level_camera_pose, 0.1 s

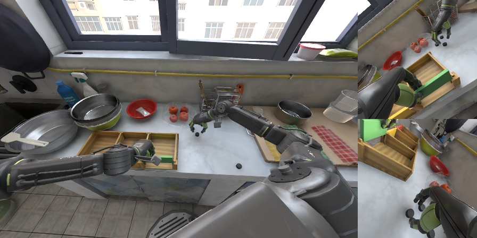R 115 566 464, -1 100 -1, -95 0 31, 39, tips 15 20 124, 24 74 125, 6 74 125, -10 40 66, -22 39 60. L -129 503 260, 9 100 3, -9 4 -100, 3, tips 16 -36 125, 24 -54 126, 6 -54 125, -10 -43 56, -22 -42 51. Base. Head -25 45. Camera 614, 0 71 71, 100 0 0
R529642366499600499405500531039t500500500i500500500m500500500r500500500l500500500 L468626315509600503491504400003t500500500i500500500m500500500r500500500l500500500 B500500500 E500500

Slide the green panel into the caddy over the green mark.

Rr500500499 L468627315508600503491504400000t502472488i497513495m499512494l501501501
